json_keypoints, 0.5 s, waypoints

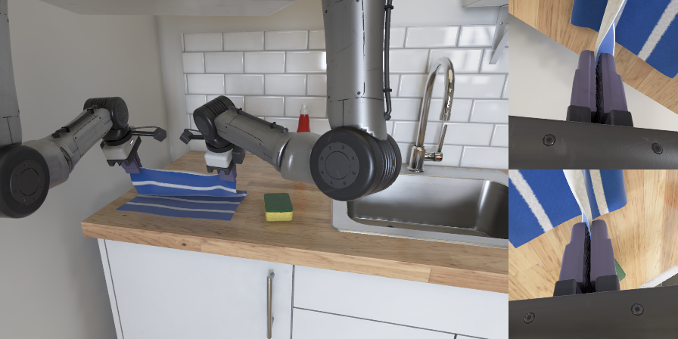R 279 -81 1002, 41 -15 -90, 81 -40 43, 3. L 380 163 1003, 40 -14 -90, -88 22 -43, 3. Base. Camera -470 -24 1279, 93 -15 -33, -17 -99 -1
{"right": {"points": [229.8, -63.3, 1109.5, 270.2, -76.3, 996.7, 288.3, -85.4, 1006.5]}, "left": {"points": [331.1, 179.9, 1111.5, 369.7, 165.0, 998.2, 389.5, 160.1, 1007.9]}, "base": [0.0, 0.0, 0.000]}

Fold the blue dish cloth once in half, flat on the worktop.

{"right": {"points": [263.1, -76.3, 1155.2, 304.7, -90.1, 1043.0, 320.8, -98.2, 1051.8]}, "left": {"points": [366.7, 166.2, 1156.3, 406.4, 151.1, 1043.6, 423.9, 146.8, 1052.1]}, "base": [-0.1, 0.1, 0.000]}
